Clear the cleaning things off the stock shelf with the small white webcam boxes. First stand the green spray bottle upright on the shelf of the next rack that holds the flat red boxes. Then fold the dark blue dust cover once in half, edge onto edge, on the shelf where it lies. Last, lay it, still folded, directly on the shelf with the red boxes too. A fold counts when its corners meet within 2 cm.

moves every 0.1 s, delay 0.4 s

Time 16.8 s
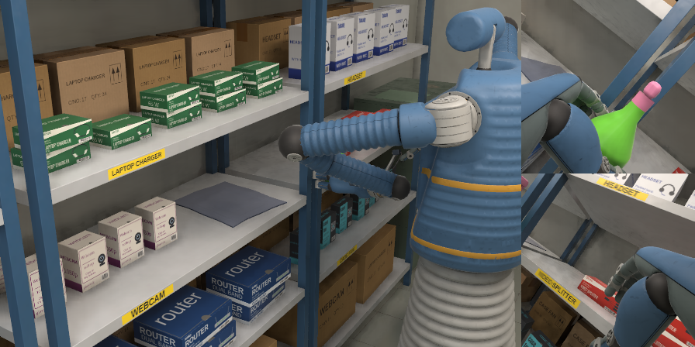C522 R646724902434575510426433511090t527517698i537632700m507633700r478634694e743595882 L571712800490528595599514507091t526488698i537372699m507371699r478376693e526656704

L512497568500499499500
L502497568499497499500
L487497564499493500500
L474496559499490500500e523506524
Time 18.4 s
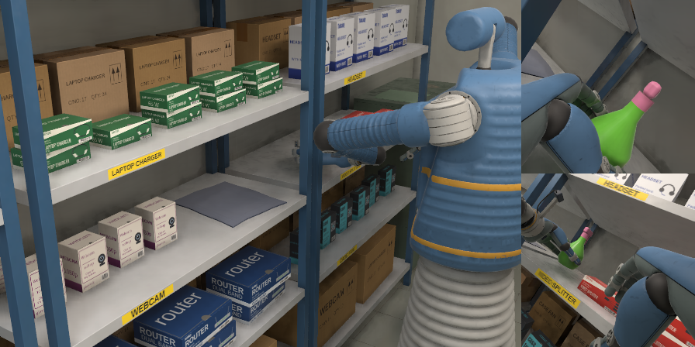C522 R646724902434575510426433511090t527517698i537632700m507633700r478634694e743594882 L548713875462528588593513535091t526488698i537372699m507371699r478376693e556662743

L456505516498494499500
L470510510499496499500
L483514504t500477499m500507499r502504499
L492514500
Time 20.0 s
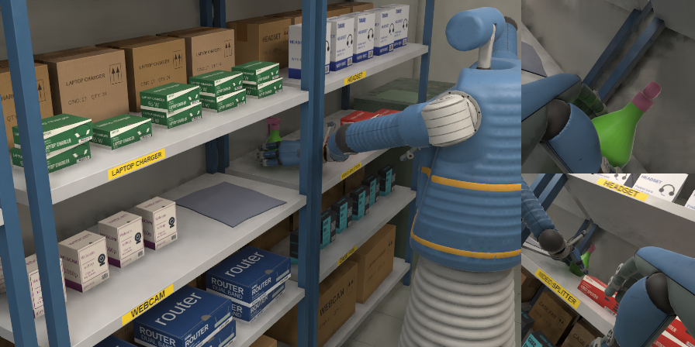C522 R646723902434574510426433511090t527517698i537632700m507633700r478634694e743594882 L513722891450531581586513548095t526491698i537370699m507370699r478375693e575667754

Lt500504500r500484500
hold
hold
hold
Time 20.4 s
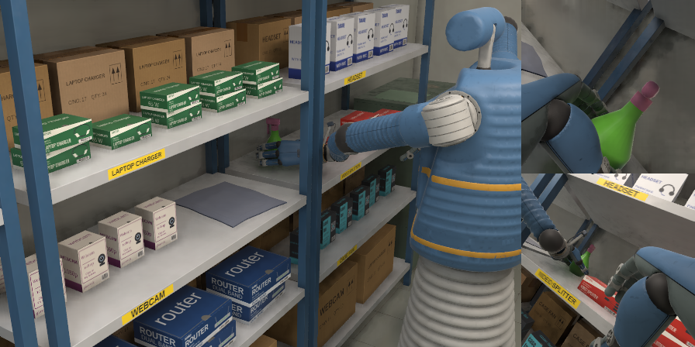C522 R646724902434575510426433511090t527517698i537632700m507633700r478634694e743594882 L513722891450532581586513549118t526500698i537356700m506356700r478356694e575667754

L501497495
L506496489
L511495481
L519494472e477500486
L525492466e473499482
L533490463500501500500e473498481
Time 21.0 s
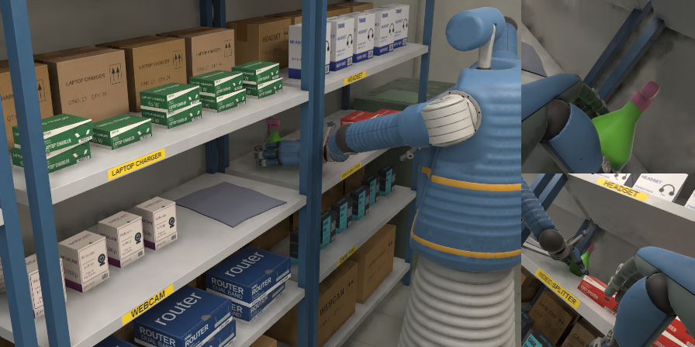C522 R646724902434575510426433511090t527517698i537632700m507633700r478634694e743594882 L513722891450532581586513548122t526499698i537351700m506351699r478351694e574667753

L538487464e478497484
L540486469500502500500
L538487474
L531490480500502500500
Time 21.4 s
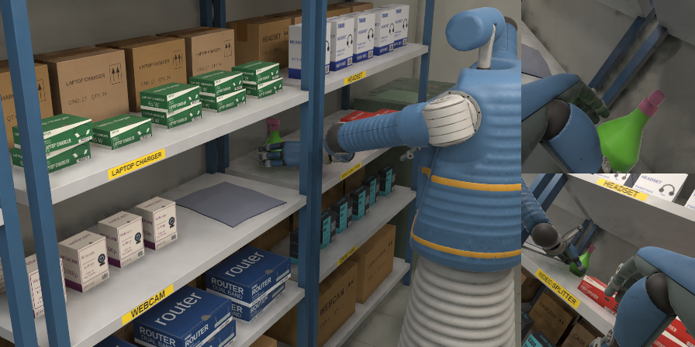C522 R646724902434574510426433511090t527517698i537632700m507633700r478634694e743594882 L518720884450532580586513549122t526499698i537351700m506351699r478351694e565666748

L524492485
L513494490
hold
L502498497500500500500
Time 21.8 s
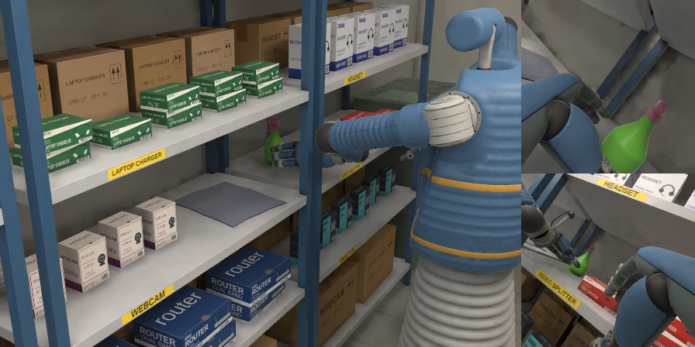C522 R646723902434574510426433511090t527517698i537632700m507633700r478634694e743594882 L532716872452533581587513547122t526499698i537351700m506351699r478350694e555663742

hold
hold
hold
hold
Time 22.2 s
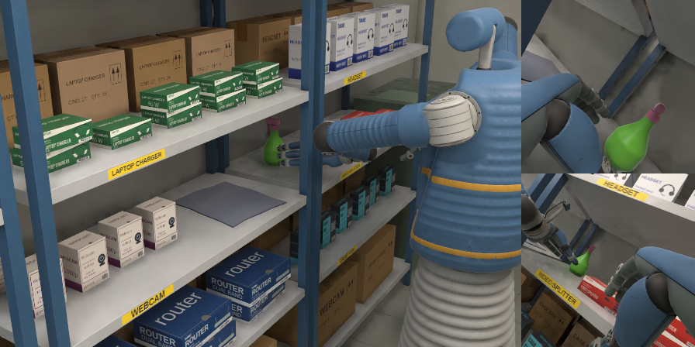C522 R646724902434575510426433511090t527517698i537632700m507633700r478634694e743594882 L536715869452533582588513546122t526499698i537351700m506351699r478350694e554663741

Rt500504500i500496500m500496500r500496500 L512497498500501500500t500496500i500505500m501504500r500504500
Rt500505500i500495500m500495500r500490500 L524495498500503500500t500488500i500513500m501512500r500512500
Ri500495500m500495500r500495500 L541494497500505500500t500488500i500513500m500512500r500512500
Rt500504500i500495500m500495500r500495500 L551493495500507500500t500489500i500513500m500512500r500512500
Rt500504500i500495500m500495500 L559494488500510501500t500490500i500513500m500512500r500512500e505503503
Rt500504500 L562495480501513501500t500491500i500511500m500512500r500512500e498502497
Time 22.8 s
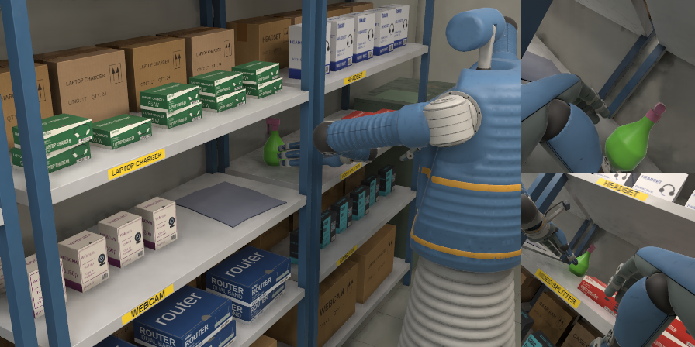C522 R646723902434575510426433511088t527518698i537631700m507632700r478633694e743594882 L537715869453533582588513546121t526498698i537352700m507352699r478351694e554663741

Rt499500500i500499500m500499500 L560496471501516500500t500491500i500505500m500505500r500505500e489499490
Rt500506500i500496500m500498500 L557497463501517499500t500502500i501500500r500504500e483497485
Rt500502500i500499500m500499500 L551498455501518498500t500494500i500505500m500503500e478497479
Rt500506500i500497500m500498500 L545500448500517497500t500498500i500502500m500503500
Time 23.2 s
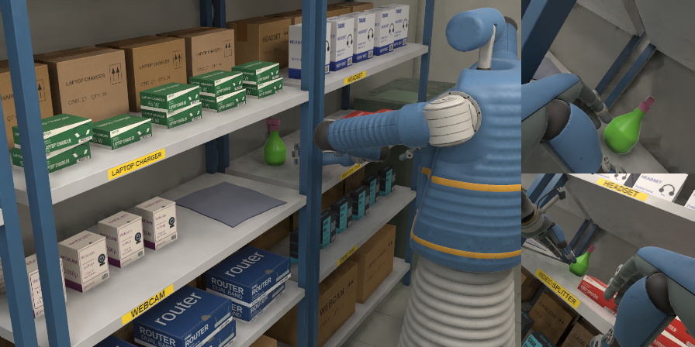C522 R646724902434574510426433511075t527523698i537624700m507625700r478625694e743594882 L553713868459533585591513539088t526483698i537371700m507368700r478368694e555662742

Rt500499500i500502500m500501500 L536501441500515495500t500495500
L527501436500513494500t501490499i500504500m500503500
L515502431500510492500t500498500i500499500m500501500
L503502429500507492500
